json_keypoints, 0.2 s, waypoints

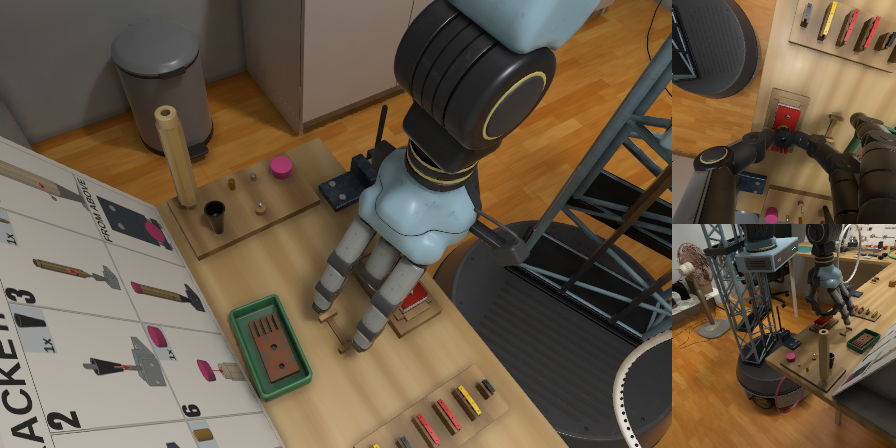R 444 -287 69, 0 0 -100, 99 -17 0, 19, tips 0 -23 175, 30 95 176, 0 19 177, -30 96 176. Camera 744 -208 578, -49 -28 -83, -58 81 7
{"arm": {"points": [444.7, -286.7, 189.1, 424.8, -283.7, 69.2, 463.4, -290.3, 69.0], "thumb": [0.0, -23.1, 175.2], "index": [30.3, 94.8, 176.5], "middle": [0.0, 19.3, 177.3], "ring": [-30.3, 95.9, 176.2]}}

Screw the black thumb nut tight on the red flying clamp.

{"arm": {"points": [444.9, -286.6, 189.2, 432.3, -284.8, 69.2, 456.3, -288.9, 69.1], "thumb": [0.0, -7.8, 169.7], "index": [30.3, 95.2, 176.4], "middle": [0.0, -3.5, 167.5], "ring": [-30.3, 95.7, 176.3]}}
